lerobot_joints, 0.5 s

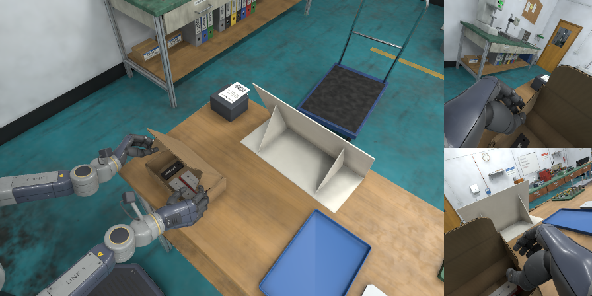R joints 0 -22 -11 97 -91 -16 155, 470 -148 993, 76 46 -46, 59 -78 19, 34, tips 15 22 124, 21 72 125, 4 71 125, -13 72 122, -28 74 110. L joints 21 -11 -47 85 -88 -37 157, 500 68 975, 79 -42 -45, -52 -84 -13, 0, tips 15 -39 123, 22 -55 126, 4 -52 124, -12 -52 121, -28 -51 109. Torso joints 760. Base. Camera 241 -492 1708, 44 43 -79, 69 -72 0
{"right_j1.pos": 0.5, "right_j2.pos": -21.9, "right_j3.pos": -10.5, "right_j4.pos": 97.1, "right_j5.pos": -91.0, "right_j6.pos": -15.8, "right_j7.pos": 154.6, "right_grip.pos": 36, "right_thumb_x.pos": 15.4, "right_thumb_y.pos": 22.3, "right_thumb_z.pos": 124.1, "right_index_x.pos": 21.1, "right_index_y.pos": 71.7, "right_index_z.pos": 125.4, "right_middle_x.pos": 3.9, "right_middle_y.pos": 71.3, "right_middle_z.pos": 125.4, "right_ring_x.pos": -12.5, "right_ring_y.pos": 71.9, "right_ring_z.pos": 121.9, "right_little_x.pos": -27.6, "right_little_y.pos": 73.7, "right_little_z.pos": 109.6, "left_j1.pos": 21.1, "left_j2.pos": -11.3, "left_j3.pos": -47.2, "left_j4.pos": 84.6, "left_j5.pos": -88.2, "left_j6.pos": -36.8, "left_j7.pos": 156.9, "left_grip.pos": 0, "left_thumb_x.pos": 14.9, "left_thumb_y.pos": -38.7, "left_thumb_z.pos": 123.4, "left_index_x.pos": 22.2, "left_index_y.pos": -55.3, "left_index_z.pos": 125.8, "left_middle_x.pos": 4.3, "left_middle_y.pos": -51.8, "left_middle_z.pos": 124.1, "left_ring_x.pos": -12.0, "left_ring_y.pos": -51.5, "left_ring_z.pos": 120.5, "left_little_x.pos": -27.6, "left_little_y.pos": -51.1, "left_little_z.pos": 109.4, "t1.pos": 760.3, "forward.pos": 0.0, "left.pos": 0.0, "turn_left.pos": 0.0}

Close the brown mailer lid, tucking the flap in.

{"right_j1.pos": -20.5, "right_j2.pos": -29.9, "right_j3.pos": 7.6, "right_j4.pos": 111.3, "right_j5.pos": -50.0, "right_j6.pos": -16.7, "right_j7.pos": 108.2, "right_grip.pos": 52, "right_thumb_x.pos": 15.2, "right_thumb_y.pos": 11.7, "right_thumb_z.pos": 124.0, "right_index_x.pos": 21.2, "right_index_y.pos": 81.3, "right_index_z.pos": 125.4, "right_middle_x.pos": 3.8, "right_middle_y.pos": 81.3, "right_middle_z.pos": 125.4, "right_ring_x.pos": -12.5, "right_ring_y.pos": 82.0, "right_ring_z.pos": 122.0, "right_little_x.pos": -27.6, "right_little_y.pos": 83.8, "right_little_z.pos": 109.6, "left_j1.pos": 21.1, "left_j2.pos": -11.0, "left_j3.pos": -47.4, "left_j4.pos": 84.2, "left_j5.pos": -88.0, "left_j6.pos": -36.9, "left_j7.pos": 156.8, "left_grip.pos": 0, "left_thumb_x.pos": 15.9, "left_thumb_y.pos": -47.7, "left_thumb_z.pos": 120.4, "left_index_x.pos": 20.6, "left_index_y.pos": -43.3, "left_index_z.pos": 121.1, "left_middle_x.pos": 4.3, "left_middle_y.pos": -51.6, "left_middle_z.pos": 124.1, "left_ring_x.pos": -12.0, "left_ring_y.pos": -51.6, "left_ring_z.pos": 120.5, "left_little_x.pos": -27.7, "left_little_y.pos": -51.0, "left_little_z.pos": 109.4, "t1.pos": 760.8, "forward.pos": -0.1, "left.pos": 0.0, "turn_left.pos": 0.0}
